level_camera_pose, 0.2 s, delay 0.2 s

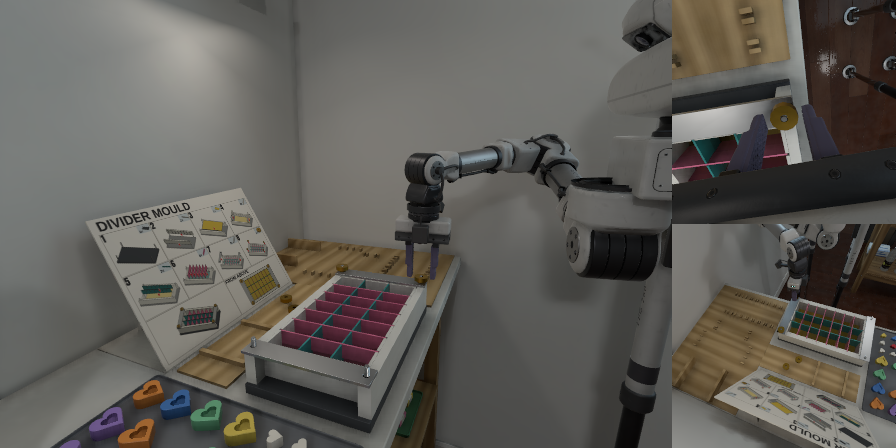R 179 299 756, 0 100 0, 93 0 -36, 38. Base. Camera 397, -1 24 97, 100 3 0
R545575439500600500593500464038 B500500500

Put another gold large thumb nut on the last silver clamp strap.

R542569439499600500597500476040
